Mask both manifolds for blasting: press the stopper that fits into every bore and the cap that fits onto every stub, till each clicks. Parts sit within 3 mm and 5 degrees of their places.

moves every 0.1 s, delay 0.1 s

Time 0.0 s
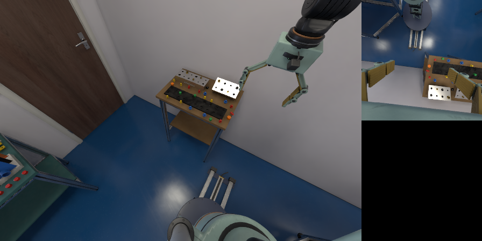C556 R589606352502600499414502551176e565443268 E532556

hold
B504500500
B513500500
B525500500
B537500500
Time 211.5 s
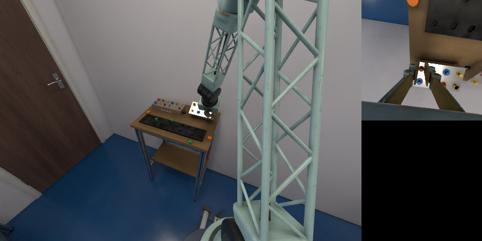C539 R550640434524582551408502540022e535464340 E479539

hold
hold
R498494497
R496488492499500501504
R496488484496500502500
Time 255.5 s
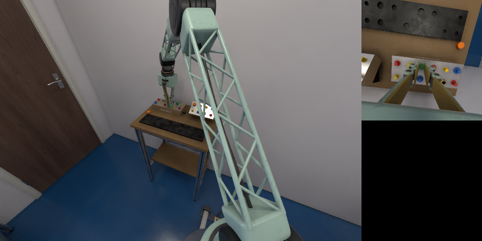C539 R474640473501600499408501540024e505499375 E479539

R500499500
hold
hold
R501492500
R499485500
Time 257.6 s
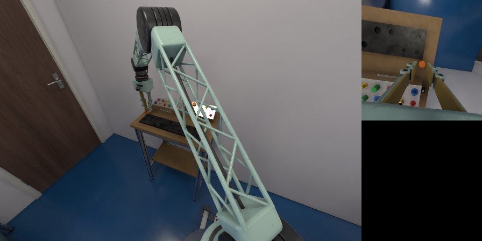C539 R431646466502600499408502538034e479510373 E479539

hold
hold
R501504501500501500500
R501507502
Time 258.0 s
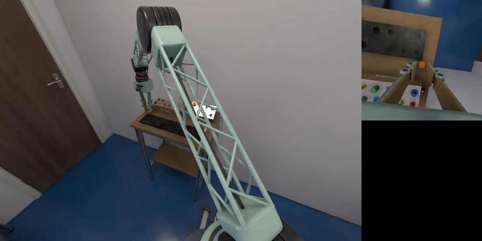C539 R430647467502600500408502539034e479510374 E479539

R501510501
R501509500
R500507500
R500506500
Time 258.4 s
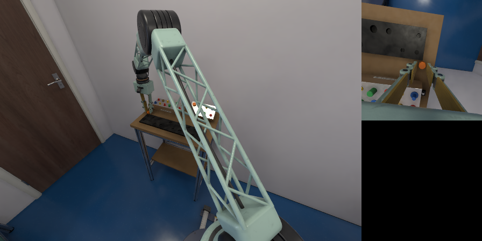C539 R431651467502600499408502539034e479512375 E479539

R500503500
hold
R500500500
R500500500500500500489
hold
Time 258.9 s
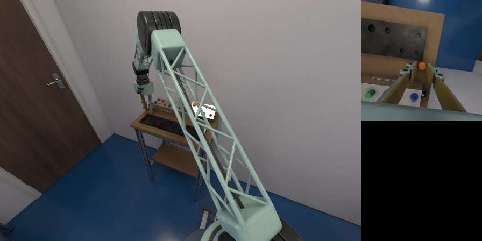C539 R431652467502600499408502539034e479513375 E479539

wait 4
R500501500500500500497
R500501500500500500497
R500501500500500500497
R500500500500500500497
R500500500500500500497
R500497500500500500497
R500490500500500500497
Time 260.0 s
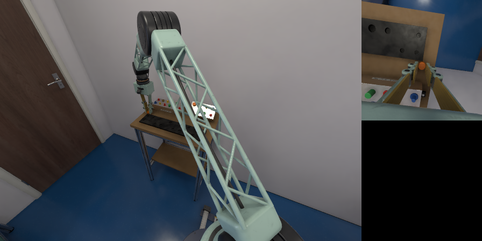C539 R431652467502600499408502539026e479512375 E479539

R502481502500500500497
R506476505500500500497
R510474509500500500497
R514473514499500500497
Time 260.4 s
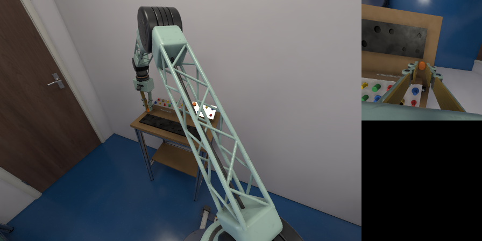C539 R432643468502600500408502539026e482509373 E479539

R516474516499500500497
R517477517500500500497
R519483519500500500500
R522491522
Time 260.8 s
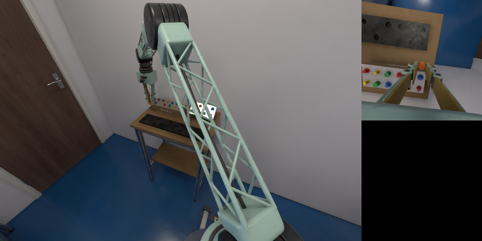C539 R440632476501600500408501539026e487508376 E479539

R523499523
R524501524
R524501525
R525500525
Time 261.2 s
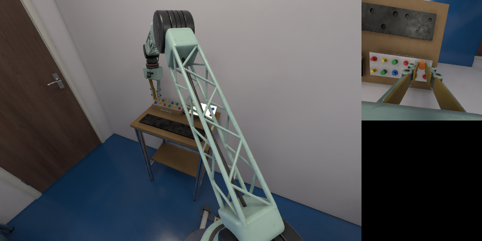C539 R450631486501600499408502539026e492515383 E479539

R522502521
R516506515
R509509509
R503511504
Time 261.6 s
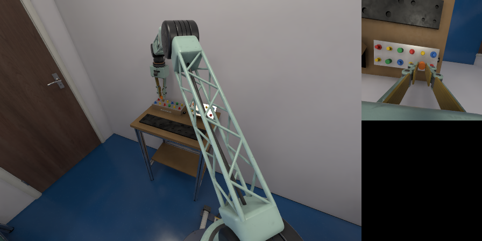C539 R458632494501600499408502539026e496520387 E479539

R500508501
R500503500
hold
hold
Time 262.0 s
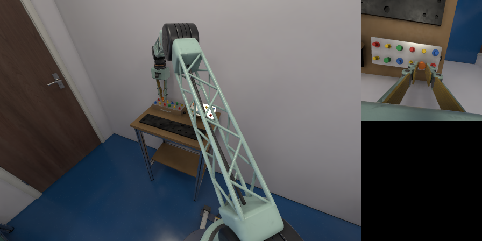C539 R459635495502600499408502539026e496520388 E479539

hold
R500501501
hold
R500503501
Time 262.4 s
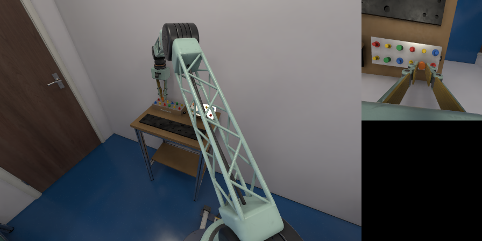C539 R459635495502600499408502539026e496520388 E479539

R500503501
R499504501
R499503500
R500503500
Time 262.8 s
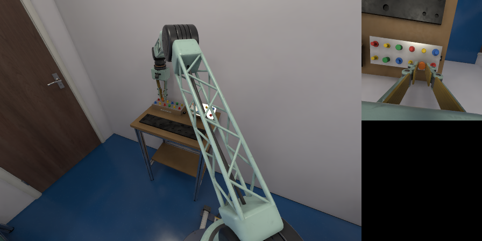C539 R459637495502600499408502539026e496521388 E479539

R500503500
R500504500
R500504500
hold
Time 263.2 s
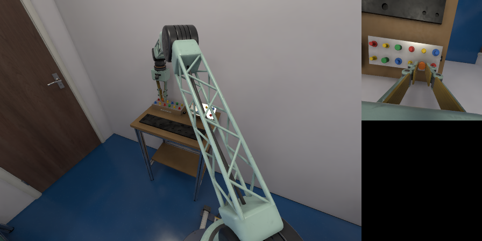C539 R459638495502600499408502539026e496522389 E479539

R500501500
R500501500
R500502500
R500502500
R500502500
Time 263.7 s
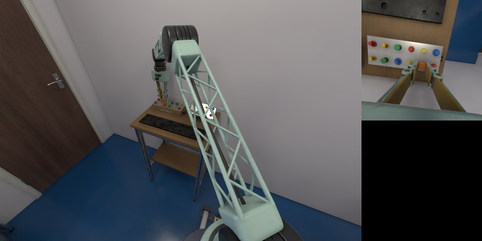C539 R459639495502600499408502539026e496522389 E479539

R500502500
R500503500
hold
R500504500
hold
R500505500
hold
R500500500
hold
R500501500500500500497
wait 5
R500502500
R500503500
hold
R500504500
R500505500
R500506500
hold
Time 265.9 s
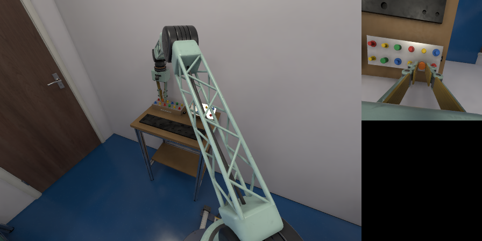C539 R459639495501600499408502539026e495522389 E479539

R500506500500500500506
R500506500
R500506500
hold
hold
hold
hold
R500504500
R500502500
hold
hold
hold
R500501500
R500500500
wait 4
R500499500
hold
hold
hold
R500499500500500500514
R500499500500500500506
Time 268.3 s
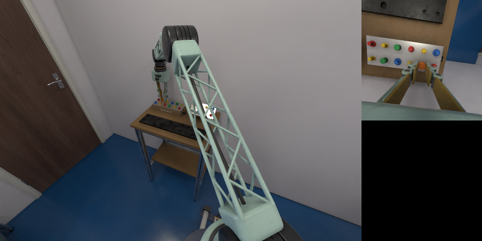C539 R459640495502600499408502539026e496522389 E479539

hold
hold
hold
hold
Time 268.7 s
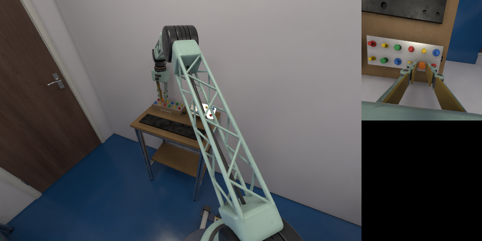C539 R459639495502600499408502539032e496522389 E479539

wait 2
R500493500
R499483499500500500505
R500472497
R502467495500500500514
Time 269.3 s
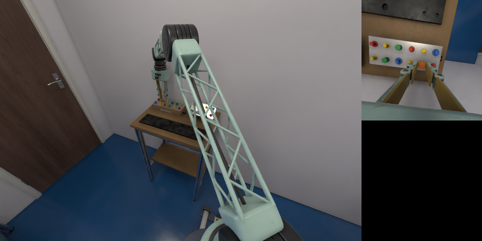C539 R458634495501600499408502539032e496519387 E479539

R507467488
R512471480499500500512
R515475472
R516481468499500500507
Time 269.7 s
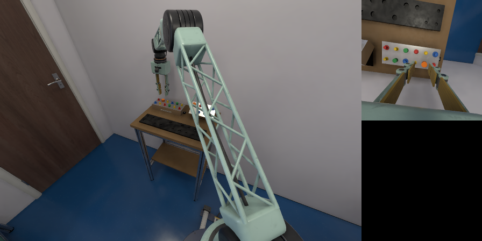C539 R462621488501600500408501539054e500505378 E479539

R518487467
R520489467499500499507
R521491465
R520491464498500499507
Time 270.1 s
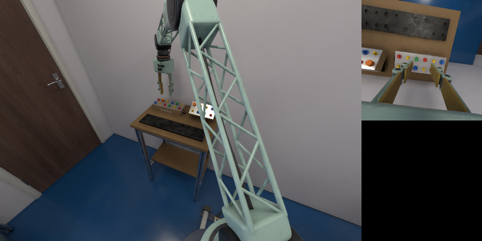C539 R470615473501600501408501539068e506489365 E479539

R520491465
R520490465498500500507
R520490464
R519491464498500499504
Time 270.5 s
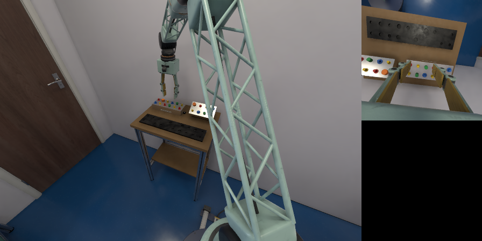C539 R480611458500600501408500539083e512476353 E479539

R516493468
R514495474
R510497481
R507498486
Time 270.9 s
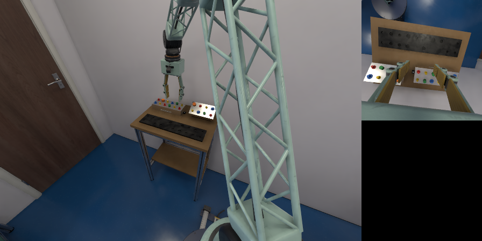C539 R486608445501600501408500539087e516468343 E479539

R504498493
R501500498498500499505
R500501501
hold
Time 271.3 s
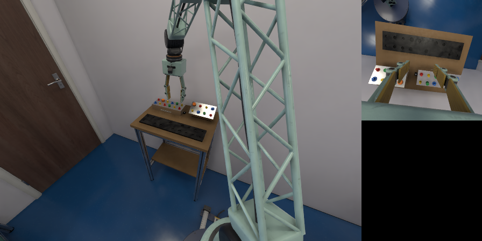C539 R488608442502600500408502539091e517468342 E479539

R500500500500500500497
hold
hold
hold
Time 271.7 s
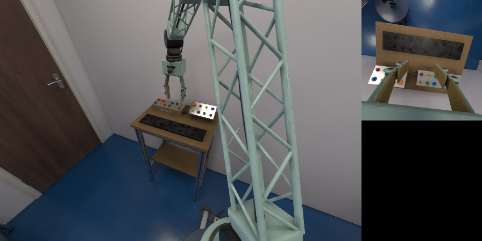C539 R488608442502600499408502539089e517468343 E479539

hold
hold
hold
hold
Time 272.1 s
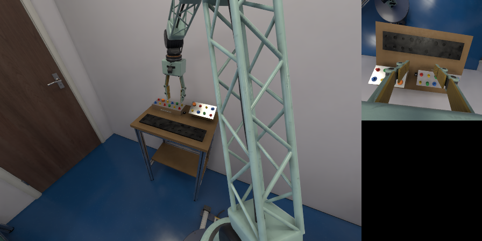C539 R488608442502600499408502539089e517468343 E479539

hold
hold
hold
hold
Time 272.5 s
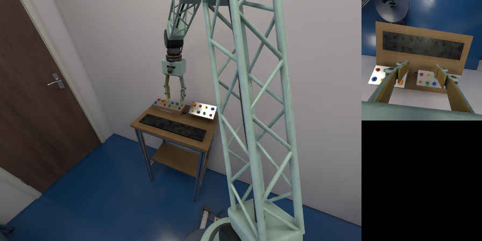C539 R488608442502600499408502539089e517468343 E479539

done
